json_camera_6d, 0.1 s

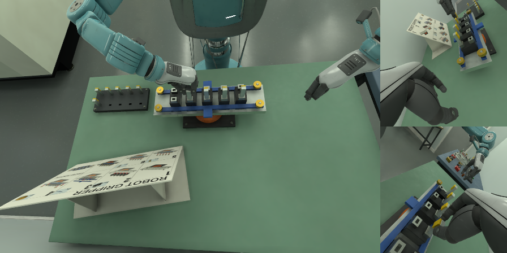R -7 -110 586, 17 36 92, 98 -4 -17, 1, tips 15 36 124, 16 60 126, 7 44 63. L 361 -96 533, 13 36 93, 87 -49 7, 24, tips 16 -20 124, 15 -74 125, 6 -44 74. Base. Camera 678, -13 -36 -92
{"right": {"position": [-0.007, -0.110, 0.586], "rotation": [0.021, -0.931, 0.365, 0.984, -0.045, -0.170], "gripper": 0.001, "thumb": [0.015, 0.036, 0.124], "index": [0.016, 0.060, 0.126], "middle": [0.007, 0.044, 0.063]}, "left": {"position": [0.361, -0.096, 0.533], "rotation": [-0.480, -0.794, 0.373, 0.868, -0.492, 0.068], "gripper": 0.024, "thumb": [0.016, -0.020, 0.124], "index": [0.015, -0.074, 0.125], "middle": [0.006, -0.044, 0.074]}, "base": [0.000, 0.000, 0.000]}

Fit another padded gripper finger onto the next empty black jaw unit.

{"right": {"position": [-0.006, -0.109, 0.587], "rotation": [0.021, -0.931, 0.365, 0.984, -0.045, -0.171], "gripper": 0.001, "thumb": [0.016, 0.035, 0.124], "index": [0.016, 0.060, 0.126], "middle": [0.007, 0.044, 0.062]}, "left": {"position": [0.361, -0.096, 0.534], "rotation": [-0.480, -0.794, 0.373, 0.868, -0.492, 0.068], "gripper": 0.024, "thumb": [0.015, -0.020, 0.124], "index": [0.015, -0.074, 0.125], "middle": [0.006, -0.044, 0.074]}, "base": [0.000, 0.000, 0.000]}
